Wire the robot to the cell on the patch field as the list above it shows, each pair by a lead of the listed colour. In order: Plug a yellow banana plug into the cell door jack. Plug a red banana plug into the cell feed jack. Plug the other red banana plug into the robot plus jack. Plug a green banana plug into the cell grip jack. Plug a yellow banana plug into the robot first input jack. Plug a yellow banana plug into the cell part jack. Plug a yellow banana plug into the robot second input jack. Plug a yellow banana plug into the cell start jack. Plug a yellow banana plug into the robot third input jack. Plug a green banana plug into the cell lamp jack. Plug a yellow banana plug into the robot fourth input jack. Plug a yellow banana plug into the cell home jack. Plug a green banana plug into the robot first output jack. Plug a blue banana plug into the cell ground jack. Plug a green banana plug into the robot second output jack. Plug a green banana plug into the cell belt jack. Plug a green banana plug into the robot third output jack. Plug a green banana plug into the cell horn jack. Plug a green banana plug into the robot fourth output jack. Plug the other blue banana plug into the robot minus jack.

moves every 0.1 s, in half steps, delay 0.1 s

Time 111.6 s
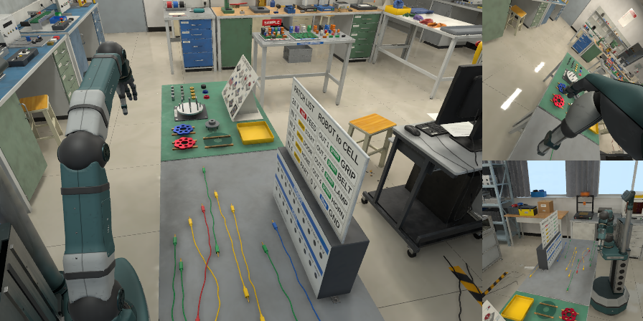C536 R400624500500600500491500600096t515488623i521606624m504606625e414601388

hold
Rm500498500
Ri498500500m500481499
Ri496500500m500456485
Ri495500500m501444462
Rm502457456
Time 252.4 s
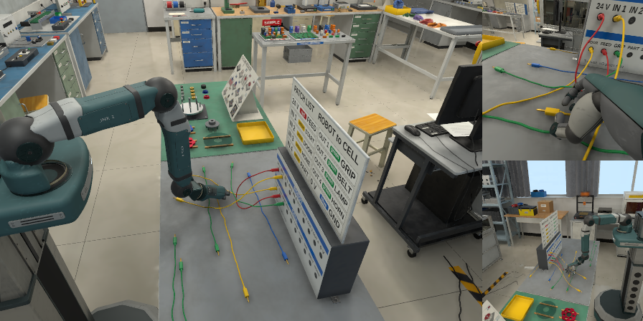C536 R475724490498582557600500504010t517529606i518565607m506543574e442595452

R499518520
R498512512500498500500
hold
hold
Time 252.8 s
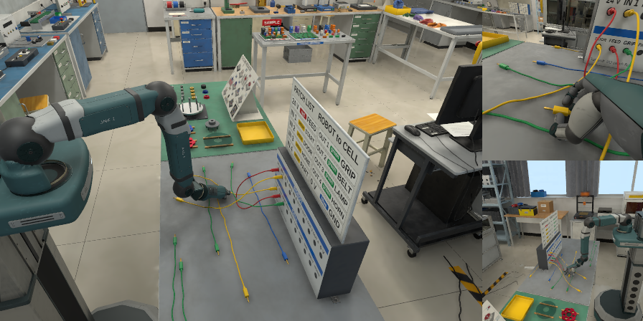C536 R475726493497582556600500506011t517529606i518566608m506543574e441598453

hold
Rt500504500i500495500
R502502500
Rt500504500i500495500
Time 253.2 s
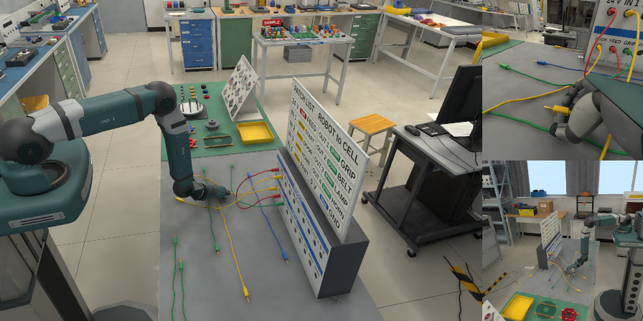C536 R475727493496583556600500506007t518531606i518562608m506543574e441598453

Rt500503500i501495500
Ri501495500
Rt500503500i501495500
Rt500499500i500499500
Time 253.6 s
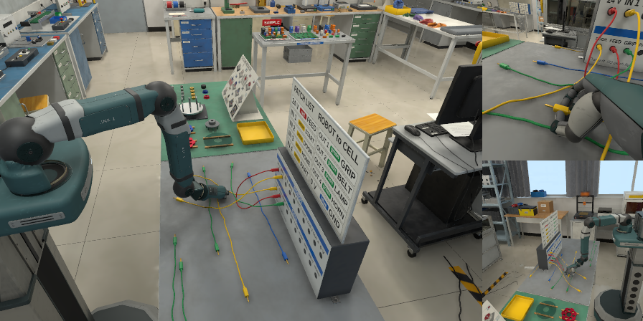C536 R475727493496583556600500506003t518533607i519558608m506543574e441598453

Rt500504498i501496498m500500499
Rt500508496i501492495m500500497
Rt501511495i502489494
Rt500509496i501491495m500500497
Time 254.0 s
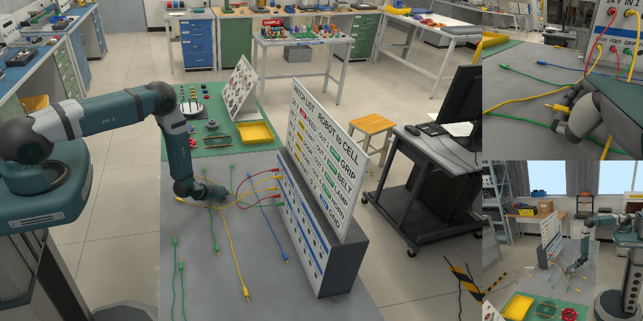C536 R475727493497583556600500506002t518534606i519557608m506543572e441598453

Rt501510495i502490494m500500497
Rt500507497i501492496m500500497
Rt500508496m500500497
R500502500502502500500t500505498i501494498m500500497
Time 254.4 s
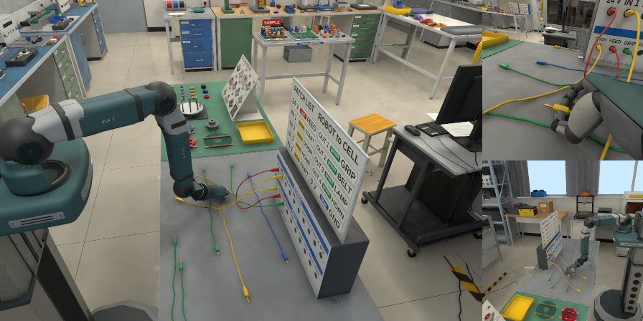C536 R475727493497582556600500506001t518534606i519557608m507543569e441598453

R500502500510506499500i501494497m500500497
R500504500518510501500m500500497
R500504502520512501500t500507497i501492496m500500497
R498504502518510501500t500508496
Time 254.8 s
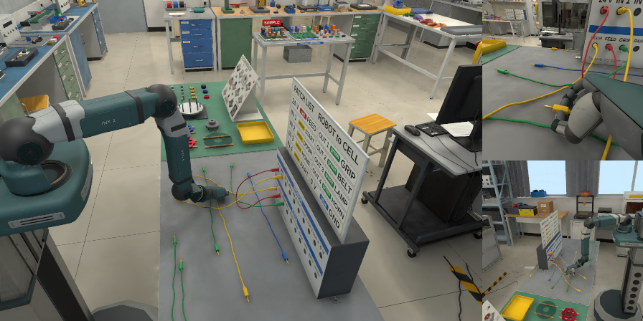C536 R475727493500577564600500500001t518534606i519557608m507544565e441601453

Rt500509496i501490495m500501498
R500504500t500510495i501489494
R500504500502502500500t501511494m500501499
Ri502488493
